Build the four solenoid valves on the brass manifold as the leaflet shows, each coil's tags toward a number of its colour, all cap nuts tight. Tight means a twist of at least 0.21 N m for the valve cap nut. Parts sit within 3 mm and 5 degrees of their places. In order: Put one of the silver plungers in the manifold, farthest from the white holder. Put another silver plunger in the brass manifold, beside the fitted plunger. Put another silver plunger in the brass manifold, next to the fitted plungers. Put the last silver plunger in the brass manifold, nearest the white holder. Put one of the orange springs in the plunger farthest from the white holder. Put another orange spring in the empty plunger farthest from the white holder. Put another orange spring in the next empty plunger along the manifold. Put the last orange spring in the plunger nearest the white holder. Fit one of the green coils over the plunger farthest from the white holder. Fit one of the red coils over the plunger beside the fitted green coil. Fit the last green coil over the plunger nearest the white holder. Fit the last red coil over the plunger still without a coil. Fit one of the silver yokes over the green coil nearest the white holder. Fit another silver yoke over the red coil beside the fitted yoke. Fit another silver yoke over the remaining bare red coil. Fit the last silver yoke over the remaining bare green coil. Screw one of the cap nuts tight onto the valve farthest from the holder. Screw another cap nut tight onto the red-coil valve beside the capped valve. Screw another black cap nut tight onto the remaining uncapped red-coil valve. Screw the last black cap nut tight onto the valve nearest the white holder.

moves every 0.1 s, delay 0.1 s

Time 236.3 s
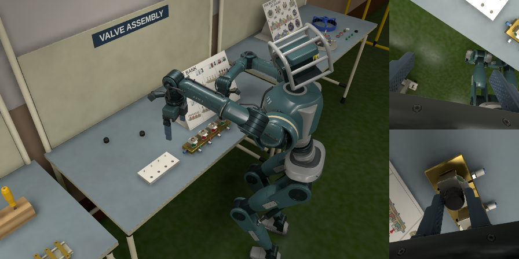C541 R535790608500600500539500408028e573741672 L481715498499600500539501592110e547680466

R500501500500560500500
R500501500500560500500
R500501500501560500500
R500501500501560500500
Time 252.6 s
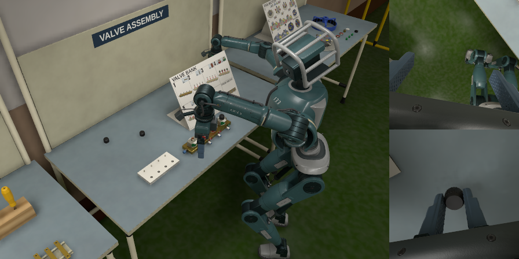C541 R537791724500600501446499584027e608740700 L507715476500600499516501599110e578680461

R542494456
R543496455
R542496455
R542496455
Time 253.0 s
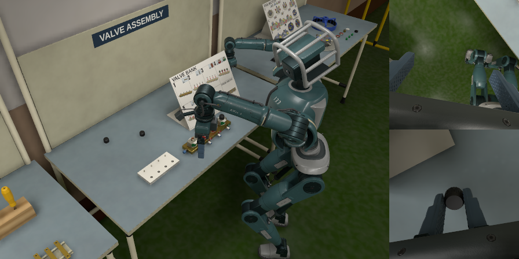C541 R554789705499600501446498584027e630735701 L507715476500600499516501599110e578680461

R539497453e536492493
R535497450e530495492
R526496446e517498495
R517495443e502501499
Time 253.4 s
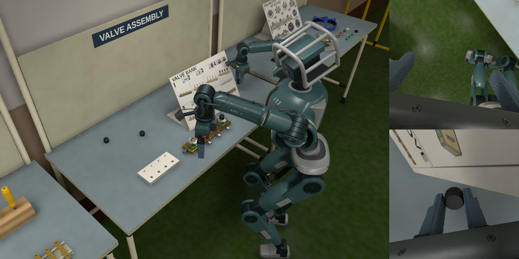C541 R568787687499600501446499584027e641732698 L507715476500600499516501599110e578681461

R504495441499499499500
R493496441499496499500
R482496444499483499500
R473496447499468500500
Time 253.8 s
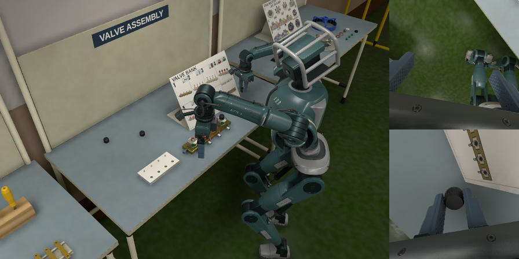C541 R568785661500600501441499581027e635734700 L507715476500600499516501599110e578680461

R468496448499455500500
R467496450500449500500
R466496450500447500500e424509482
R466496450499446500500e430505475
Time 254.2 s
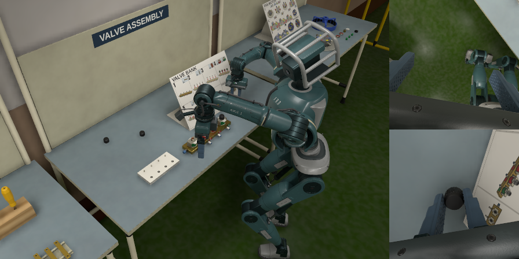C541 R552783636501600500401500516027e594741697 L507715476499600499516501599110e578681461

R466496450499446500500e435503468
R466496451499447501500
R466496451499447501500
R466496450499448501500e454489459
